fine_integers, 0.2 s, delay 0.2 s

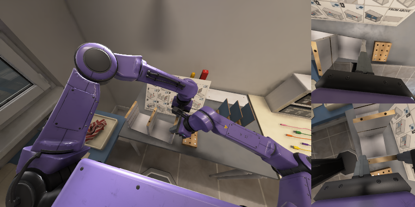R 360 -14 184, 6 47 -88, 99 -13 0, 0. L 471 -33 179, 0 0 -100, -12 -99 0, 0. Base. Head 14 52. Camera 121 18 697, 60 15 -79, 24 -97 0
36011,-1354,18396,-20836,-18326,-5249,0,47056,-3269,17871,31349,-1933,55,0,0,0,0,2463,9082

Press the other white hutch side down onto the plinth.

36049,-1241,17653,-20842,-18309,-5175,0,47014,-3277,17109,31354,-1939,27,0,-8,-2,0,2463,9082
